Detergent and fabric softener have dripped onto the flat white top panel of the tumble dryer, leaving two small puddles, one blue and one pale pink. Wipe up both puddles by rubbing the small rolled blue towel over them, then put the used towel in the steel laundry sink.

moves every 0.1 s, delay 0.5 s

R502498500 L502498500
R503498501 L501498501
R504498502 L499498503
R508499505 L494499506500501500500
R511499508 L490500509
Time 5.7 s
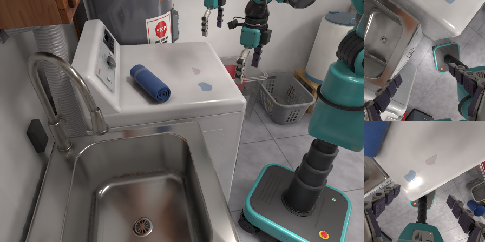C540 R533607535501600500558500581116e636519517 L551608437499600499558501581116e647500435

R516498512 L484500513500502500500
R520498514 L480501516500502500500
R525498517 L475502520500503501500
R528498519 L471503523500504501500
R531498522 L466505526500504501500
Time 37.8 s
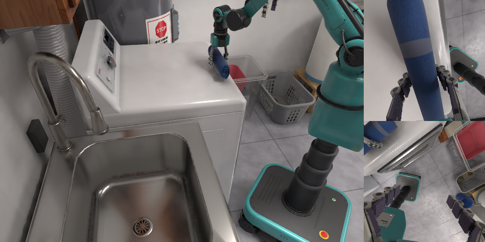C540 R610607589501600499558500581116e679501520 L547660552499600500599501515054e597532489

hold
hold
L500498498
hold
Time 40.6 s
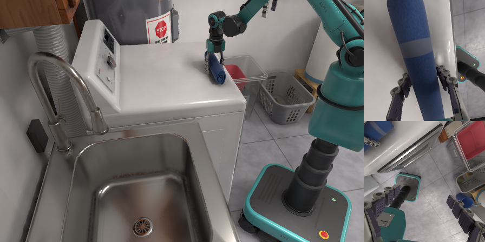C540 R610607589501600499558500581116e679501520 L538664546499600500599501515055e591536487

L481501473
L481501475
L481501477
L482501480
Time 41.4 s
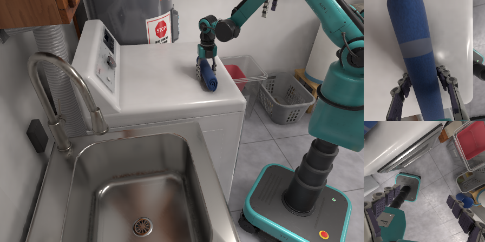C540 R610607589501600499558500581116e679501520 L527664530499600500599501515055e585534480

L487501492
L489501493
L490501495
L492501496
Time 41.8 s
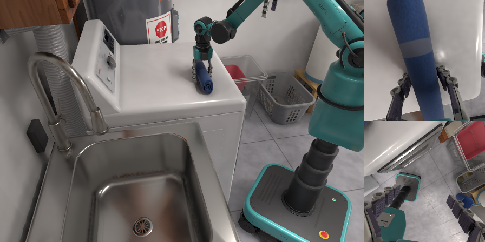C540 R610607589501600499558500581116e679501520 L521663525499600500599501515055e583535478

L494501497
L496501498
hold
hold
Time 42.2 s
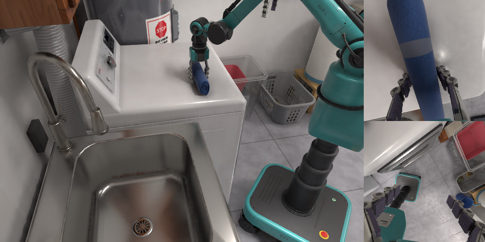C540 R610606588501600499558500581116e679501520 L517663523499600500599501515055e581536477

L499499499
L499496499
L499490498
L500484497
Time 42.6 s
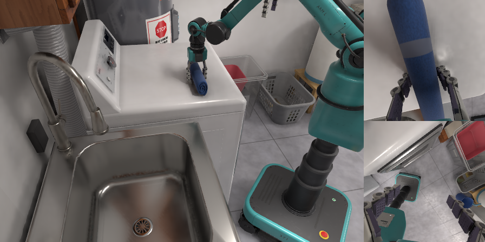C540 R610606588501600499558500581116e679501520 L516663523499600500599501515055e581536476

L501478494
L501475490
L500474485
L498474480
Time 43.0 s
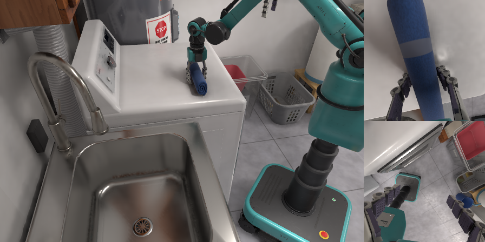C540 R610607589501600499558500581116e679501520 L515663523499600500599501515054e581536476

L497476475
L496478471
L496482466
L495486462
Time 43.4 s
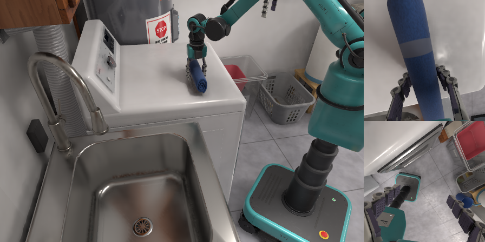C540 R610606588501600500558500581116e679501520 L515657521499600500599501515054e583531473

L495491458
L494495455
L494497451
L493498449
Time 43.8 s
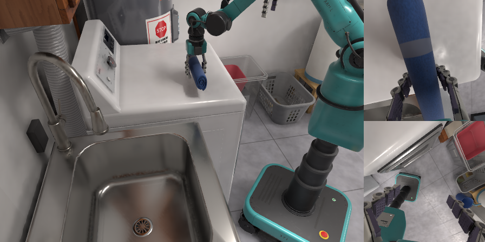C540 R610607588501600499558500581116e679501520 L514650513499600500599501515054e585526468

L492497446
L490497444
L489498441
L488498440
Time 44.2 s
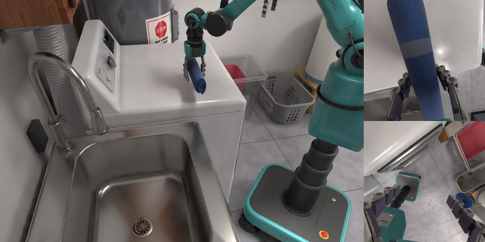C540 R610606588501600499558500581116e679501520 L511648500499600500599501515054e585523461

L487498438
L486498437
L484498436
L482498435
